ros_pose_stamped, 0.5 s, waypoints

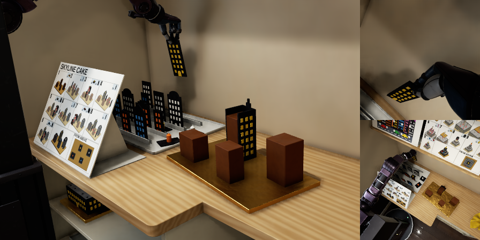R 111 -743 305, 4 -26 -97, 15 -95 26, 0, tips 13 30 105, 20 42 105, 6 44 105, -8 35 50, -18 34 45. Base. Camera -1096 121 486, 77 -55 -31, -60 -80 -8
pose: {position: {x: 0.1114, y: -0.7426, z: 0.3051}, orientation: {x: 0.989, y: 0.075, z: 0.010, w: 0.130}}
gripper: {position: 0.0001}
thumb: {thumb_x: 0.0130, thumb_y: 0.0300, thumb_z: 0.1047}
index: {index_x: 0.0201, index_y: 0.0416, index_z: 0.1053}
middle: {middle_x: 0.0055, middle_y: 0.0438, middle_z: 0.1048}
ring: {ring_x: -0.0080, ring_y: 0.0349, ring_z: 0.0498}
little: {little_x: -0.0179, little_y: 0.0341, little_z: 0.0449}
base: {forward: 0.0000, left: 0.0000, turn_left: 0.000}

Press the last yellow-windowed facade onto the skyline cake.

pose: {position: {x: 0.1080, y: -0.7406, z: 0.3071}, orientation: {x: 0.989, y: 0.075, z: 0.011, w: 0.131}}
gripper: {position: 0.0000}
thumb: {thumb_x: 0.0153, thumb_y: 0.0391, thumb_z: 0.1019}
index: {index_x: 0.0189, index_y: 0.0396, index_z: 0.1046}
middle: {middle_x: 0.0051, middle_y: 0.0402, middle_z: 0.1030}
ring: {ring_x: -0.0081, ring_y: 0.0350, ring_z: 0.0497}
little: {little_x: -0.0177, little_y: 0.0341, little_z: 0.0448}
base: {forward: -0.0866, left: 0.0516, turn_left: -0.100}
